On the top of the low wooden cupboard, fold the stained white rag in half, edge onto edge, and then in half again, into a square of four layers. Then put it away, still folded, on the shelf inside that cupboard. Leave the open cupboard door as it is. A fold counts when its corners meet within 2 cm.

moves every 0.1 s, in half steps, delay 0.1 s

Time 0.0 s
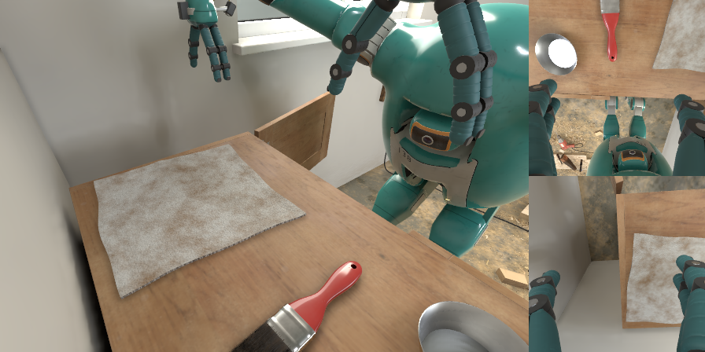C535 R467543421500600500558500419126t500425646i512574647m488574647e505504483 L532527319500600500442500581126t500575645i512426647m488426647e599487291

hold
E490501
E465503
E434505
E412507
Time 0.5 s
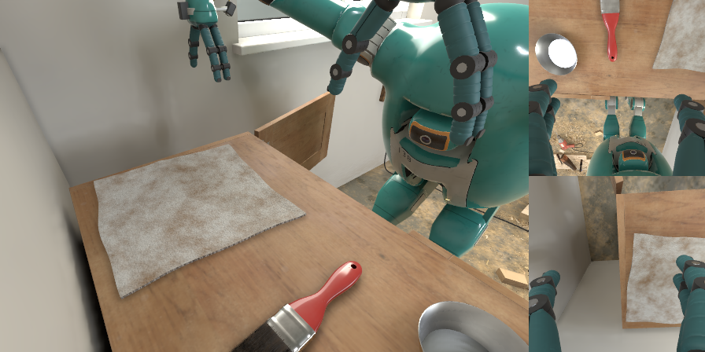C535 R467543421500600500558500419126t500425646i512574647m488574647e505504483 L532527319500600500442500581126t500575645i512426647m488426647e599487291

E409507
E430506
hold
hold
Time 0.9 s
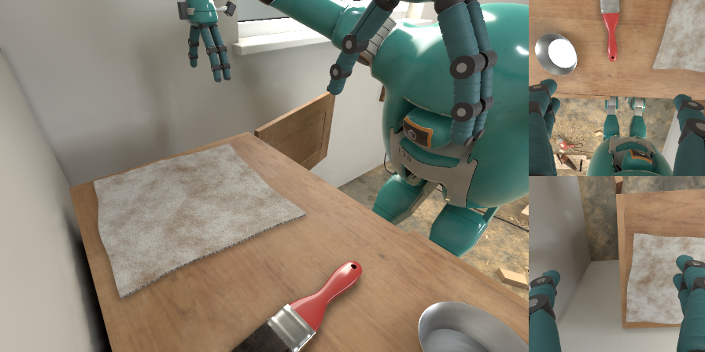C535 R467543421500600500558500419126t500425646i512574647m488574647e505504483 L532527319500600500442500581126t500575645i512426647m488426647e599487291

hold
hold
hold
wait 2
R492502490501512496500t500508500i500492500m500492500 L485508502499514504500t500492500i500508500m500509500
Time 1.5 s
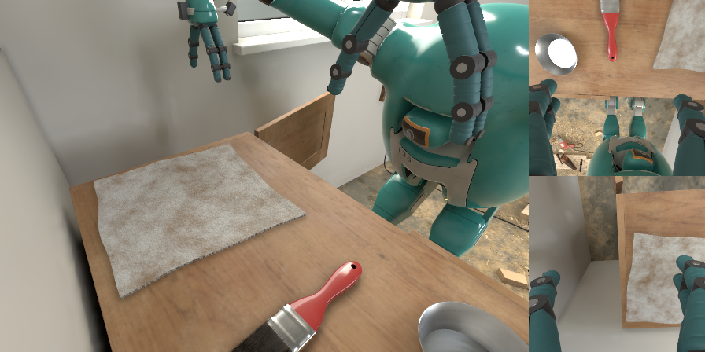C535 R467543421500600500558500419126t500425646i512574647m488574647e505504483 L532527319500600500442500581126t500575645i512426647m488426647e599487291

R485506478503526490500t500512500i500488500m500488500 L467518506497528510500t500488500i500512500m500512500
R476512465504540485500t500511500i500489500m500489500e474494448 L448530511496544514500t500489500i500511500m500511500
R470516457505550481500t500509499i500490499m500490499 L434536514495556517500t500491499i500511499m500511499
R467518450506558479500t500507500i500489500m500489500 L426542514495562519500t500493500i500511500m500511500
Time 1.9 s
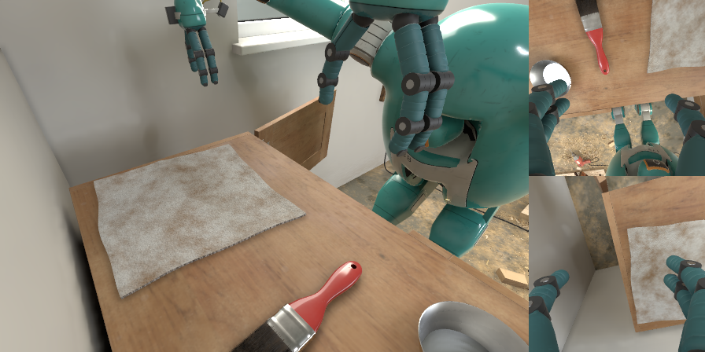C535 R463545414511599501533497406106t500438646i512561647m488561647e500502472 L522532321491600499469498595106t500562646i512439647m488440647e594491292

R466516448506560479500t500506500i500489500m500489500e475492421 L424544513496566522500t500494500i500511500m500511500
R464520449504560478500t500506500i500488500m500488500e479496422 L424546513496568522500t500494500i500512500m500512500
R465522452498558477500t500507500i500489500m500489500 L426546514494566521500t500493500i500512500m500512500
R465526454484556473500t500507500i500489500m500489500 L427546512497566520500t500493500i500512500m500512500
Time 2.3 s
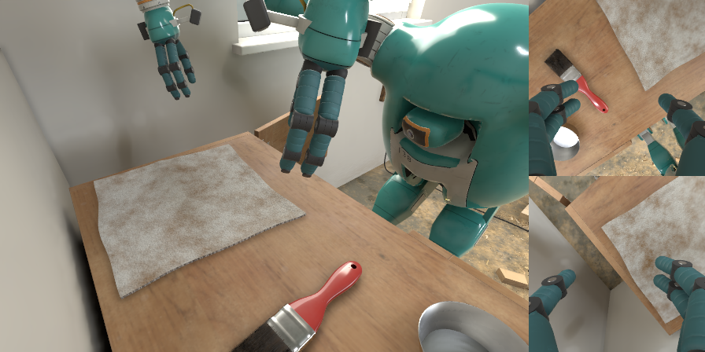C535 R456549403528596494488498401084t500446646i512547647m488547647e495502455 L505542325477597505519500598084t500555646i512453647m488454647e586500292

R466528456470552472500t500508500i500488500m500488500 L427548510498564516500t500492500i500512500m500512500
R465532458464552470500t500508500i500488500m500488500 L428550508498564516500t500491500i500512500m500512500
R465534458462550470500t500509500i500488500m500488500 L430550509498564516500t500491500i500512500m500512500e461542521
R469532459464548472500t500509500i500488500m500488500 L434546508498562516500t500491500i500511500m500511500e458540528
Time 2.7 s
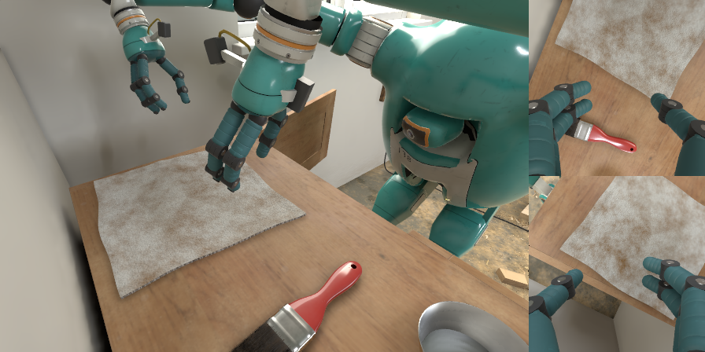C535 R449555394539585464454484413065t500454646i512535647m488535647e492509452 L491551327471595515558504582064t500546646i512465647m488465647e579508295

R472530464469544475500t500509500i500495500m500495500 L440542507496556514500t500491500i500505500m500505500e460544533
R480524474476534479500t500512500i500495500m500495500 L455534507497542510500t500488500i500505500m500505500
R486514482483524485500t500512500 L470522505498528508500t500488500
R494506490491512494500t500502499i500497499m500497499 L485510502498514506500t500498499i500503499m500503499
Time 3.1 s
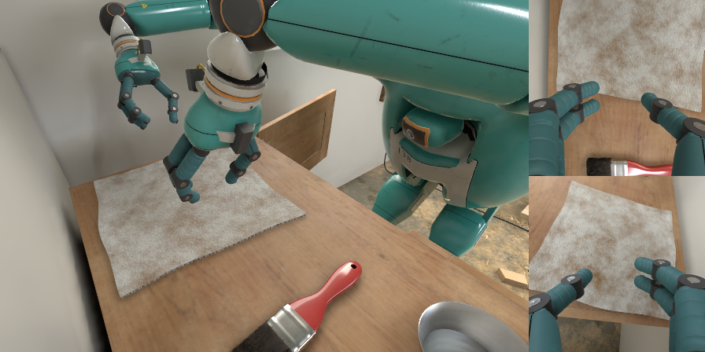C535 R443560386538566435426479436042t500467646i512526647m488526647e490519455 L479560329471592526583511554042t500532646i512474647m488474647e570518303

Rt500511497i500490497m500490497 Lt500489497i500510497m500510497
Rt500503499i500498499m500498499 Lt500497500i500502500m500502500
Rt500512498i500493499m500493499 L501500498500500500500t500488498i500506499m500506499
Rt500500501i500504501m500504501 Lt500500501i500495501m500495501
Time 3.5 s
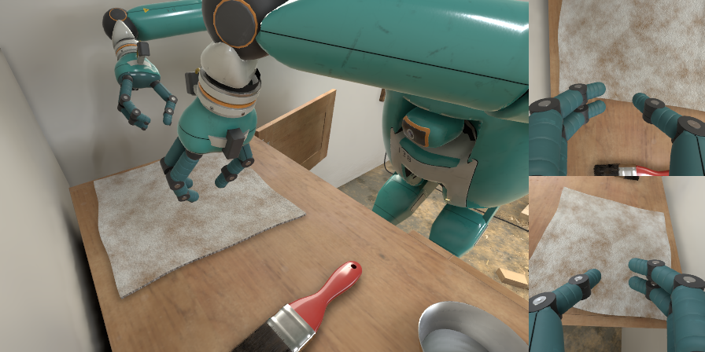C535 R443560385537566434425479437030t500474644i512521645m488521645e490519455 L479560329470592526584513552030t500526645i512479646m488479646e569518303

Ri500504501m500504501 L500500500i500496501m500496501
R500502500 L499504502
R499518502 L498518506
R498538506498498499500 L497538510500498500500
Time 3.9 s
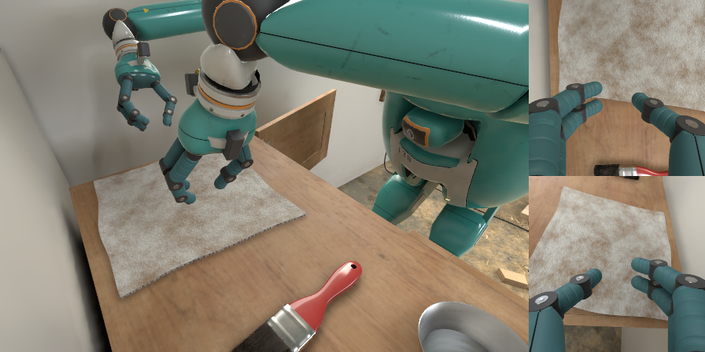C535 R443561385537566434425478437033t500474645i512524646m488524646e490519455 L478561329470592526584513552033t500526645i512475647m488476647e569518303

R498560508498496499500 L494562515
R496574507 L493576519500496500500
R497574505500498500500 L495574517
R498564506 L497564512500498500500
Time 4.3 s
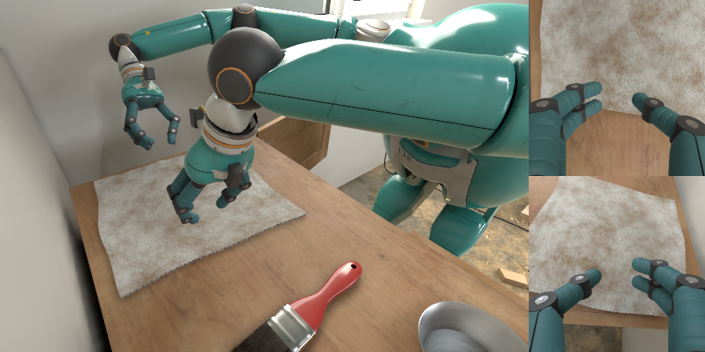C535 R443576387539565434427478436034t500474645i512525646m488525646e488527454 L477576333470592525583512554034t500526645i512475647m488475647e568526302

R499552504 L498554506
R499542502500498500500 L499542502
R500524500 L500522500
hold
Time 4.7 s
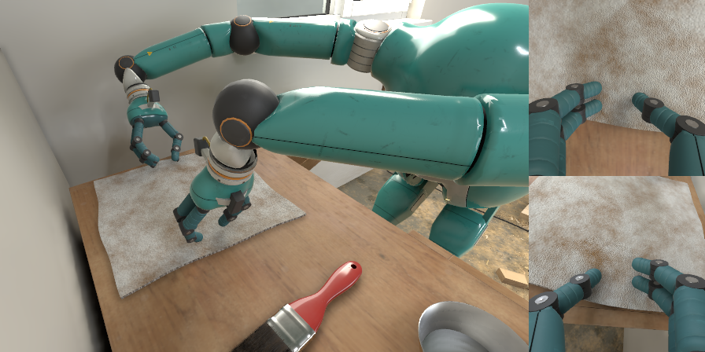C535 R443585388539565435427478435034t500474645i512525646m488525646e488532453 L477586334470592525583512555034t500526645i512475647m488475647e568531302

hold
hold
hold
R500502500 L498502499
R500504500 L500504500
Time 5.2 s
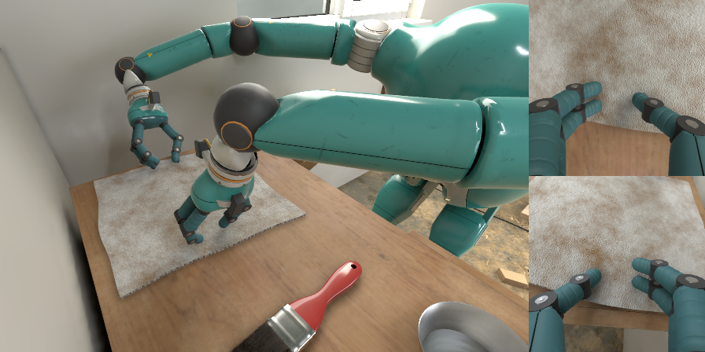C535 R443585387539565435427478435034t500474645i512525646m488525646e488531453 L477585334470592525583512555034t500526645i512475647m488475647e568531302

R500506500 L500506500
R500506500 L500506500
R500504500 L500506500
L500506500
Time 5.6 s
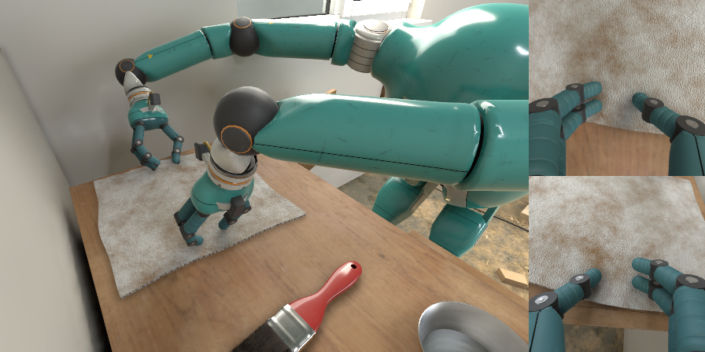C535 R443586388539565435427478435034t500474645i512525646m488525646e488532453 L477586334470592525583512555034t500526645i512475647m488475647e568531302

R500502500 L500504500
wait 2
Rt500500501
L500504500t500501501
R500504500
L500506500
Rt500499500
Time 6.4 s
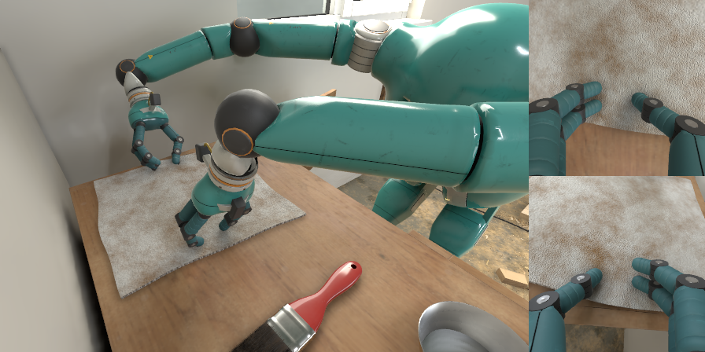C535 R443586388539565435427478435033t500475645i512525646m488525646e488532453 L477587334470592525583512555033t500525645i512475647m488475647e568532302

hold
Rt500498500 L498506499t500502501
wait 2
Rt500504500i500496500m500496500 Lt500495500i500505500m500505500
R498506499
Ri500496500m500496500 Lt500495500i500505500m500505500
R499504498t500504500i500496500m500496500 Lt500495500i500505500m500506500
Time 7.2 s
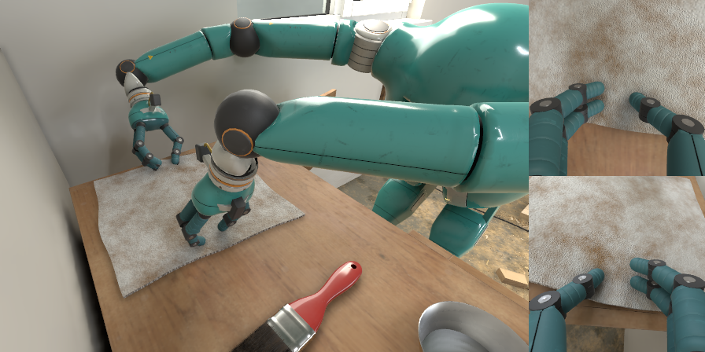C535 R443587388539565435427478435027t500478645i512522646m488522646e488532453 L477587334470592525583512555026t500522645i512479647m488478647e568532302

Rt500504500i500496500m500496500 L498506499t500495500i500505500
Ri500496500m500496500 Lt500495500i500505500m500506500
R498504499t500504500i500496500m500496500 L500508500t500495500i500505500m500506500
Ri500496500m500495500 Lt500495500i500505500m500506500
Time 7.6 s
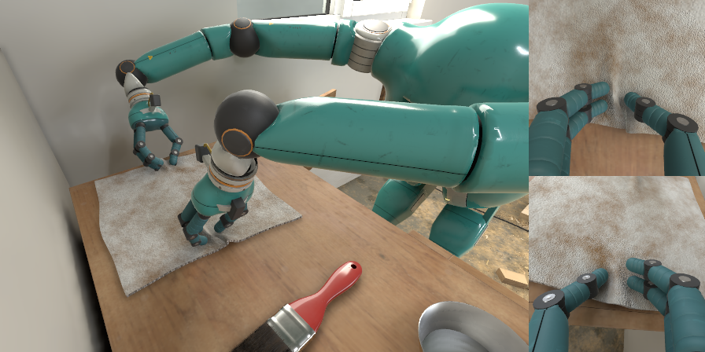C535 R443587387539565435427478435018t500482645i512517646m488518647e488532452 L477587334469592525583513555015t500516645i512485647m488483647e568532302

R500504500t500504500i500496500m500495500 Lt500496500i500505500m500506499
R500506500t500504501i500496501m500495500 Lt500495500i500505500m500502499
Ri500496501m500494500 Lt500495500i500505500
Rt500504500i500495500 Lt500495500i500505500
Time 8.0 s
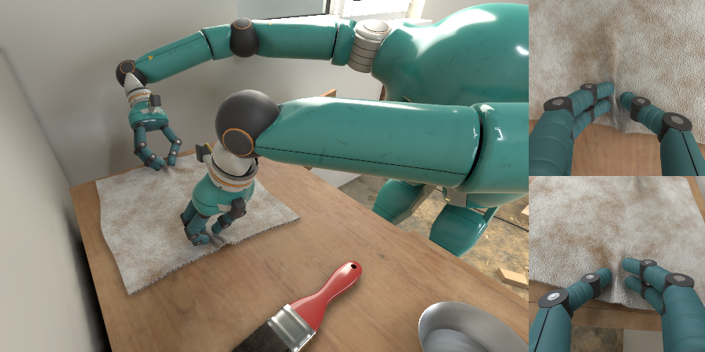C535 R443587387539565434427478435012t500486645i512514647m488516647e488532453 L477587334469592525583513555007t500511645i512490647m488485647e568532302

Rt500505500i500494500m500498500 Lt500495500i500506500
Rt500505500i500494500m500499499 Lt500495500i500506500m500501500
Rt500505500i500494500 Lt500495500i500506500m500500501
R500504500t500505500i500494499 Lt500494499i500506499
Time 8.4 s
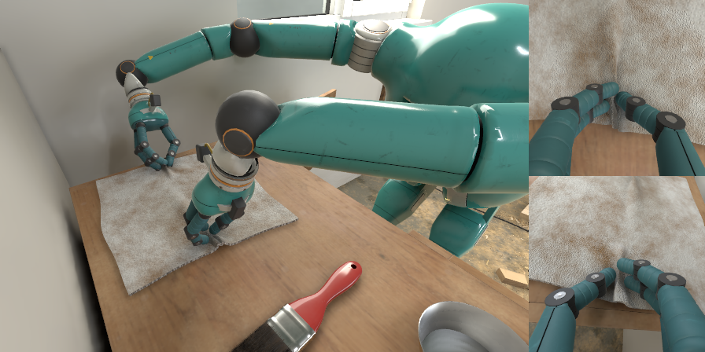C535 R443587387539565434427478435003t500492646i512507647m488516647e488532453 L477587334469592525583513555000t500506646i512495648m488484647e568532302

Rt500505500i500494500 Lt500494497i500506497m500504499
R499506502t500505500i500495500 Lt500485492i500513494m500513496
Rt500505498i500496498m500495499 Lt500478486i500518490m500520492
Rt500515492i500488494m500486496 Lt500477485i500519489m500521491
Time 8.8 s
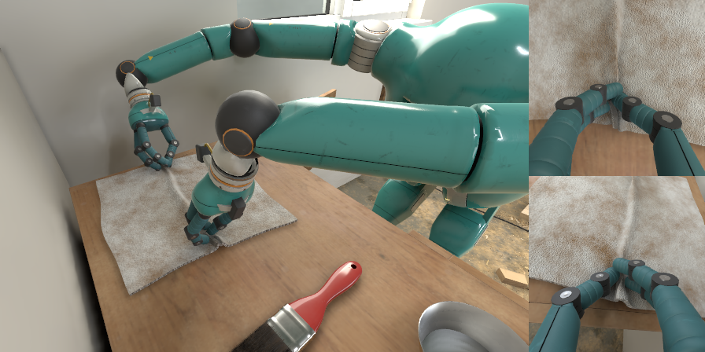C535 R443587387539565434427478435000t500495646i512504648m488516647e488533453 L477587334469592525583513555000t500502644i512499646m488486646e568532302

Rt500523486i500481489m500479492
Rt500524484i500479488m500478490 L500508500t500479487m500519492
Rt500522486m500480491
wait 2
R504484501 L504486501
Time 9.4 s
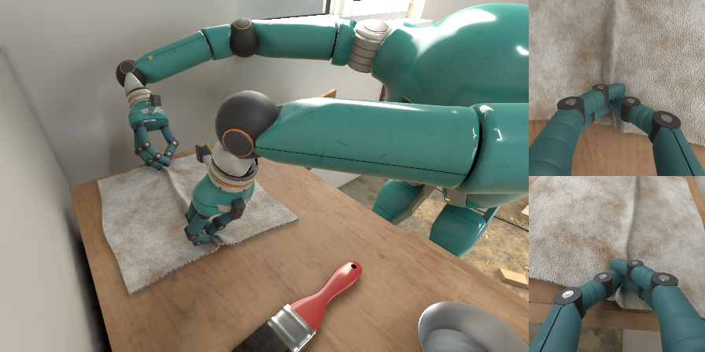C535 R443587387539565434427477435000t500499644i512501646m488513646e488533453 L477587334469592525583513555000t500501644i512501645m488487646e568532302

R508460502 L506460502
R510428501499500498500 L510428503
R515410500 L514408502501500498500
R517400498497498497500 L518398503
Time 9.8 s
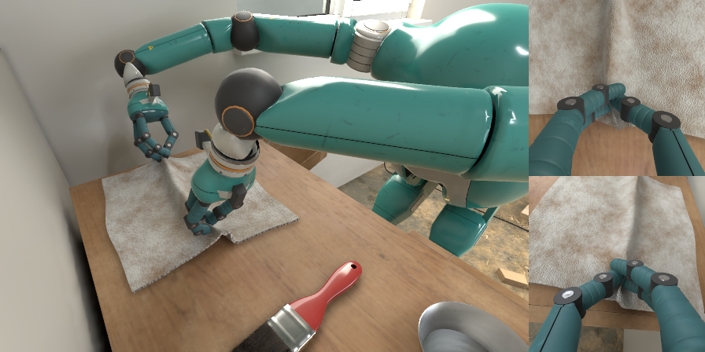C535 R444579388539564434427478435000t500499644i512501646m488512646e489528456 L478579334470592525583512555000t500501644i512501645m488487646e569527301

R519398499495496497500 L520398501501498498500
R519398499495496495500 L524398502
R523404500495496495500 L528402503500496500500
R531424506495496497500 L537422510
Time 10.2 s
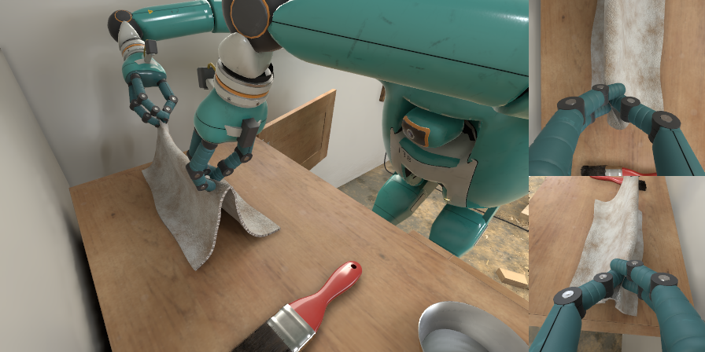C535 R449554387543561433428478434000t500499644i512501646m488512646e491517460 L484555334470592525582512556000t500501644i512501645m488487646e573513300

R542454515497496497500 L545452518
R545502524 L547502527
R548542529502500501500 L548544531e530504464
R549562535 L549566533e528516464
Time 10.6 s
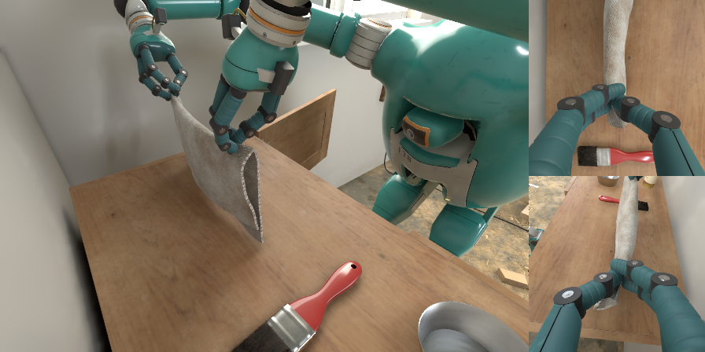C535 R457547390545559433429478433000t500499644i512501646m488512646e494515468 L492547338469592524582512556000t500500644i512501645m488487646e577510296

R552564538501500502500 L553566536e523522469
R554566539503500503500 L554566537e522520473
R553564536 L553564536
R553562536504500501500 L553562536
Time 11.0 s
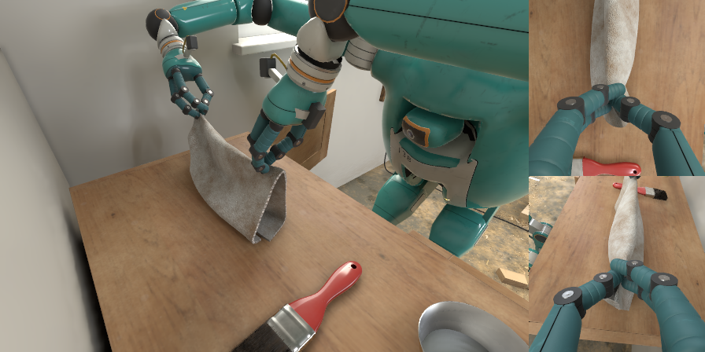C535 R469562399543562434429478433000t500499644i512501646m488512646e503517485 L505563346469592524582512557000t500500644i512501645m488487646e583514288

R553562536504502501500 L553562536
R553560536503502503500 L552562538
R554556539 L553558536
R552548538504500501500 L553550536
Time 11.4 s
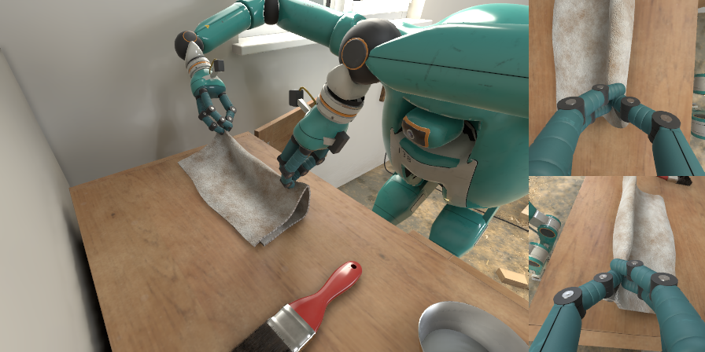C535 R481576406541564435429478433000t500499644i512501646m488512646e510517495 L516576354470592524582512557000t500500644i512501645m488487646e585519285

R551540536 L551538536
R544530530502500501500 L544530530
R533520523502500501500 L533522523
R519512513502500501500 L517512513
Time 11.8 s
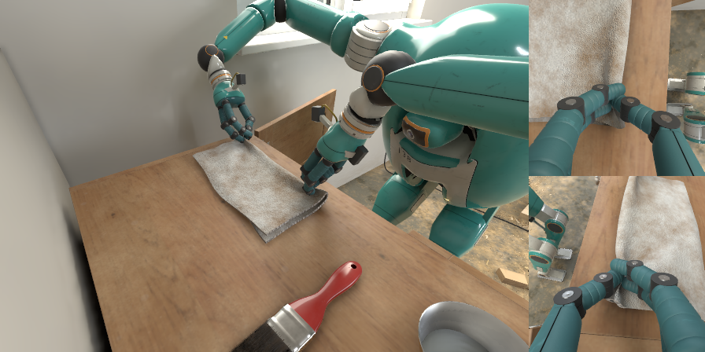C535 R490583413541565436429479433000t500499644i512501646m488512646e515516500 L526584361470592524582512557000t500500644i512501645m488487646e585521285

Le499494502
L500500500
hold
hold
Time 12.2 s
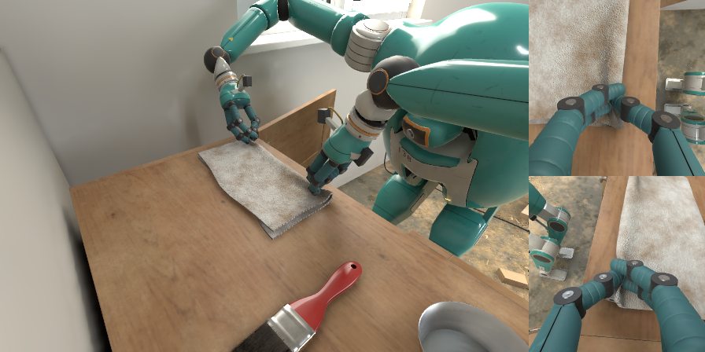C535 R493585415540566436429479433000t500499644i512501646m488512646e517515501 L528585362470592524582512556000t500500644i512501645m488487646e585520285

Rt500520487i500482490m500482492 Lt500481487i500516491
Rt500510492i500492494m500489495 Lt500491493i500506495m500511495
Rt500488499i500512499m500504499 Lt500512500i500486500m500497499
Rt500476501i500525500m500514500 Lt500525502i500478501m500486501
Rt500476502m500518501 Lt500525503i500473502m500483502
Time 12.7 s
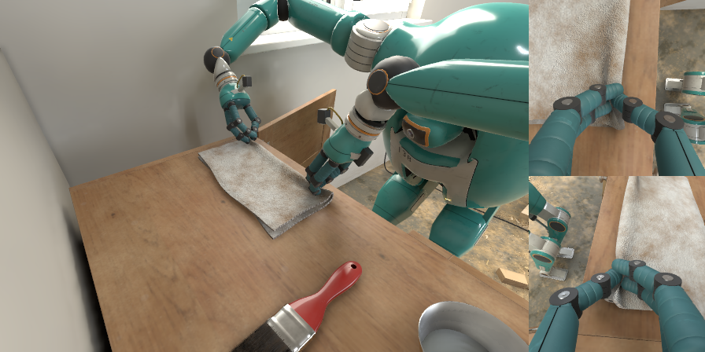C535 R493585415540566437429479433004t500491643i512509645m488515645e516516501 L528585362470592524582512556004t500509643i512493645m488485645e585520285

Rt500478502i500519501 Lt500522502m500486501
Rt500490501i500509501m500507501 Lt500510500m500494500
Rm500502500 Lt500504500
hold
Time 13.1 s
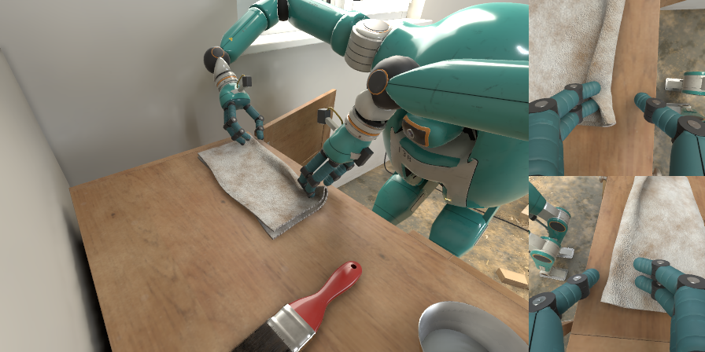C535 R493585415540566437429479433040t500471645i512527646m488529646e516516501 L528585362470592524582512556040t500529645i512473647m488471647e585520285

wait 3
R500496500 L500496500
R500480500e508504508 L500480500
R500460500 L500458500
R501436496 L497434503500498500500
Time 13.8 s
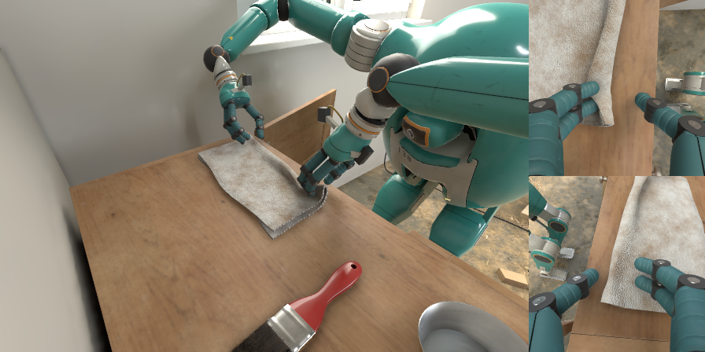C535 R492582415540566436429479433040t500471645i512528647m488528646e518516502 L528582362470592524582512556040t500529645i512472647m488471647e585518285

R500422492502496501500 L492420508502494501500
R497438487512474503500 L487436517505470497500e490456524
R495462480521450507500 L479460524507444496500e478456536
R493476471525440508500 L474476530510432494500e468464545
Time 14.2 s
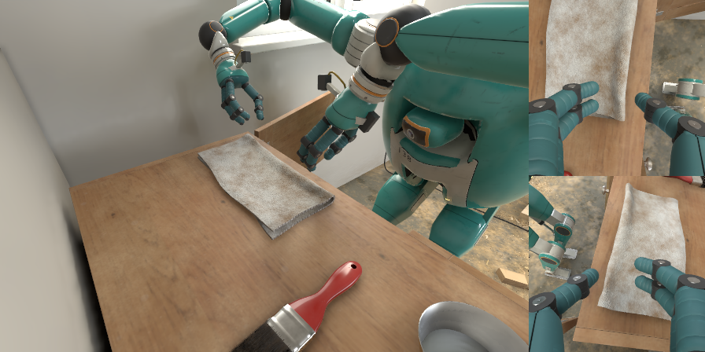C535 R493569413544569442435481427040t500471645i512528647m488528646e517515501 L526569364468592523576510565041t500529645i512472647m488472646e585511288

R495480464525438507500 L471482532510430494500e464468551
R496482451525438508500 L469482533509428496500
R493484440522440512500 L469486533506430500500
R492484428507440520500e455486387 L470488536495432511500
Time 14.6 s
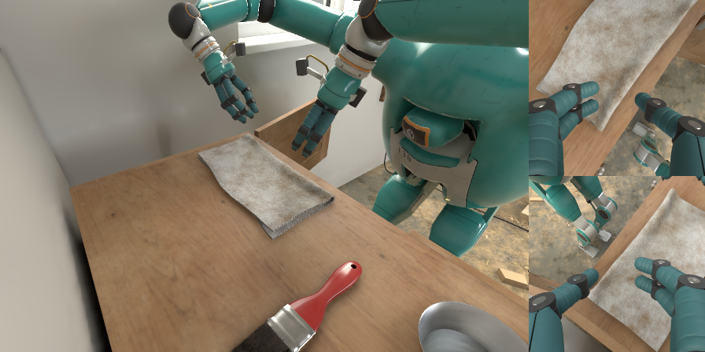C535 R492564407558579480475494403040t500471645i512528647m488528646e500515480 L520564371463592511534503594041t500529645i512472647m488472646e578504299

R491488417493442527500e472478400 L472490536484434521500
R491490409486444529500e480484404 L473490539479438526500
R490490402484448529500 L472492534479442524500
R490492404485452527500 L474494530480446522500
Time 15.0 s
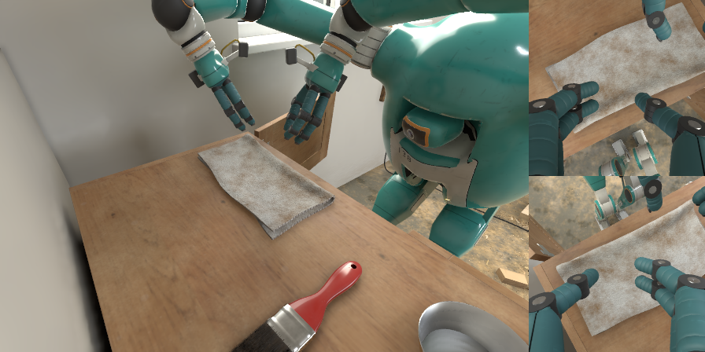C535 R489562387543590503525492403040t500471645i512528647m488528646e491511452 L513562379453585478479513597041t500529645i512472647m488472646e567495327

R490494413488456524500 L478496527482452520500
R492496434491466518500 L484496523488464515500
R495496457493478513500 L488498515491476510500
R497498479496490507500 L494500507495488505500
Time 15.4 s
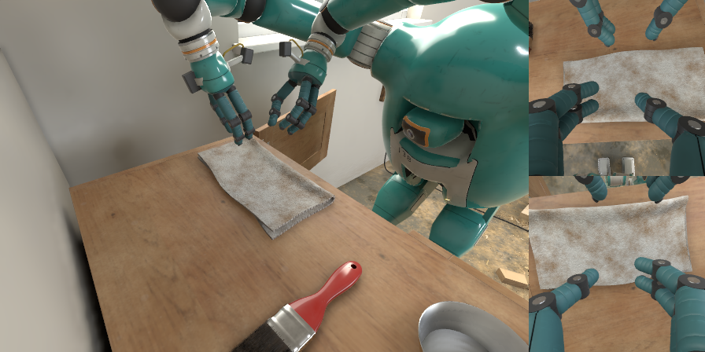C535 R487561372529596507551491414040t500471645i512528647m488528646e491510439 L509561383453576455450519585041t500529645i512472647m488472646e565495343

hold
hold
hold
R502518501 L501518498
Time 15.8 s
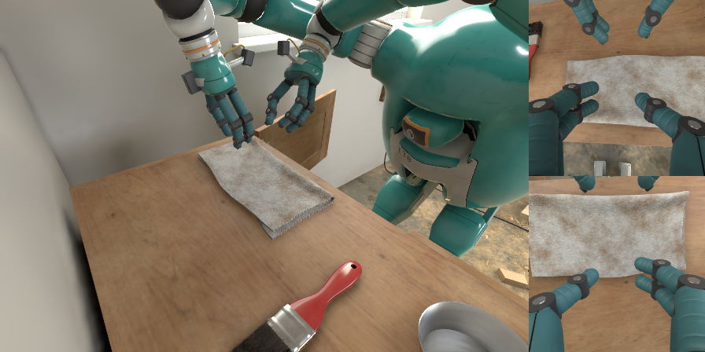C535 R486560369525597506555491417040t500471645i512528647m488528646e491510437 L508561383454574451445520581041t500529645i512472647m488472646e564495347

R505540497 L499538496
R505562495 L500560494
R507574496 L500570492
R507574498 L502570494e488528505
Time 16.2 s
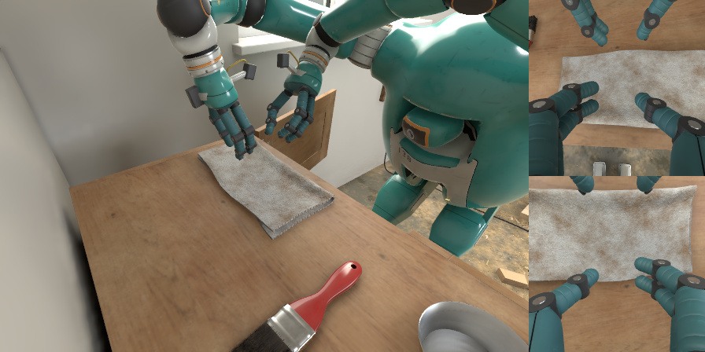C535 R487568368525597506555491417040t500471645i512528647m488528646e490513437 L508568383454574451445520581041t500529645i512472647m488472646e562499346

R505564497 L501564496e489528501
R502550499 L501552498e491524502
R500538500 L501540498e493520502
R500520500 L500522500
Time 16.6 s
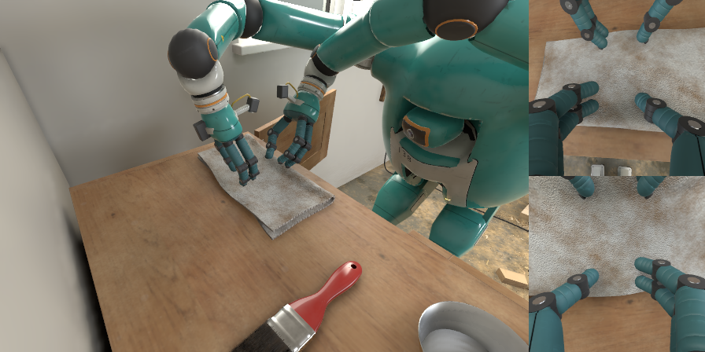C535 R488583368525597506555491417040t500471645i512528647m488528646e489519437 L508583382454574451445520581041t500529645i512472647m488472646e559506348

R500506500
hold
hold
R500500500 L500500500
R500504500 L500502500
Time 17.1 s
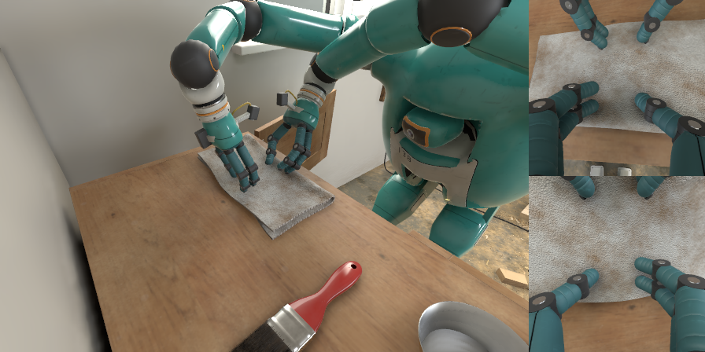C535 R488585368525597506555491417040t500471645i512528647m488528646e489520437 L508585382454574451445520581041t500529645i512472647m488472646e559507348

R500506500 L500506500
R500506500 L500506500
R500506500 L500506500
R500508500 L500506500
